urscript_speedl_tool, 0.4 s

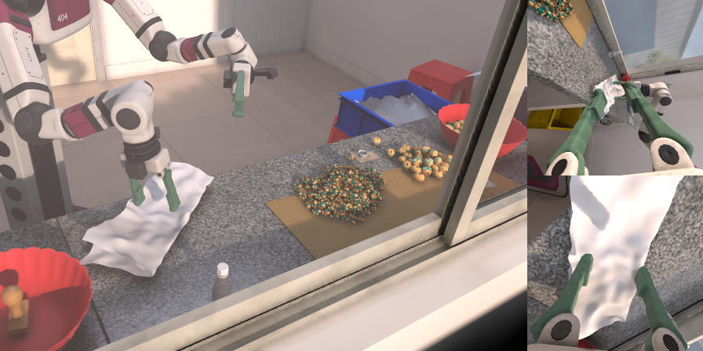R -177 628 818, 16 99 4, 94 -14 -32, 68. L -20 534 1100, 0 21 -98, 0 -98 -21, 30. Camera 1433, 4 56 83, 100 -8 0

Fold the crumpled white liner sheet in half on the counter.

speedl(in_tool([-0.022, -0.003, 0.056, 0.30, 0.26, 0.03]), a=5) # right
rq_move(82) # right
speedl(in_tool([0.000, 0.000, 0.000, 0.00, 0.00, 0.00]), a=5) # left
rq_move(179) # left
